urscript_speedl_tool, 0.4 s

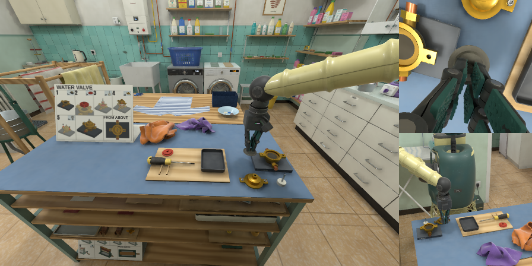R 212 378 490, 1 100 0, -100 1 8, 9. Camera 475, 0 55 84, 100 0 0

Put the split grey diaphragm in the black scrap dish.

speedl(in_tool([0.019, 0.248, -0.004, 0.00, 0.00, 0.00]), a=5)
rq_move(255)
